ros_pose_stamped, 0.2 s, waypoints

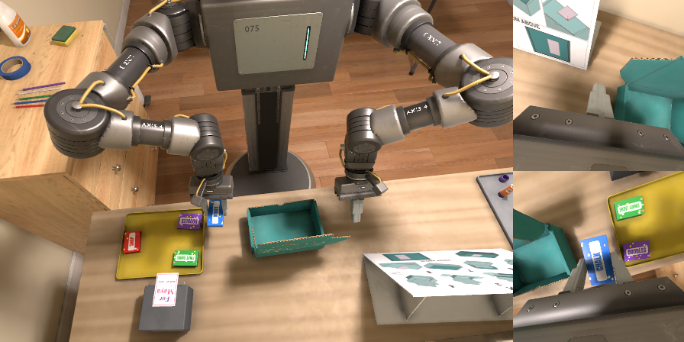R 457 -208 974, 31 -3 -95, -9 -100 1, 43. L 517 180 982, 57 2 -82, 3 -100 0, 0. Base. Camera 793 -97 1775, -49 2 -87, 9 100 -3
right_pose: {position: {x: 0.4568, y: -0.2080, z: 0.9740}, orientation: {x: 0.986, y: -0.046, z: 0.158, w: 0.010}}
right_gripper: {position: 0.0430}
left_pose: {position: {x: 0.5170, y: 0.1804, z: 0.9817}, orientation: {x: -0.955, y: -0.015, z: -0.297, w: 0.003}}
left_gripper: {position: 0.0000}
base: {forward: 0.0000, left: 0.0000, turn_left: 0.000}

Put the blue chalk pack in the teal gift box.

right_pose: {position: {x: 0.4616, y: -0.1367, z: 0.9606}, orientation: {x: 0.988, y: 0.015, z: 0.156, w: -0.003}}
right_gripper: {position: 0.0332}
left_pose: {position: {x: 0.5175, y: 0.1805, z: 0.9812}, orientation: {x: -0.955, y: -0.015, z: -0.296, w: 0.004}}
left_gripper: {position: 0.0001}
base: {forward: 0.0001, left: 0.0000, turn_left: 0.000}
